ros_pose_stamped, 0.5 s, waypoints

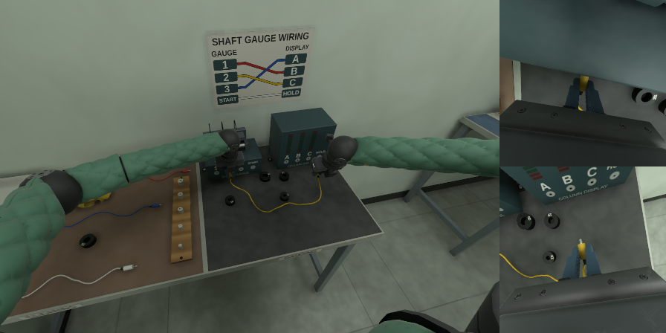R 666 -413 124, 42 0 -91, 0 -100 0, 12. L 799 -86 52, 14 0 -99, 0 -100 0, 12. Base. Camera 145 -24 745, 69 -16 -70, -22 -98 0
right_pose: {position: {x: 0.6660, y: -0.4133, z: 0.1241}, orientation: {x: 0.976, y: -0.001, z: 0.217, w: 0.000}}
right_gripper: {position: 0.0123}
left_pose: {position: {x: 0.7994, y: -0.0858, z: 0.0522}, orientation: {x: 0.998, y: 0.000, z: 0.071, w: 0.000}}
left_gripper: {position: 0.0124}
base: {forward: 0.0000, left: 0.0000, turn_left: 0.000}

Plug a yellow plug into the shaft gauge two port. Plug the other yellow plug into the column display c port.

right_pose: {position: {x: 0.6660, y: -0.4134, z: 0.1241}, orientation: {x: 0.976, y: -0.001, z: 0.217, w: 0.000}}
right_gripper: {position: 0.0004}
left_pose: {position: {x: 0.8046, y: -0.0834, z: 0.0542}, orientation: {x: 0.998, y: 0.000, z: 0.071, w: 0.000}}
left_gripper: {position: 0.0002}
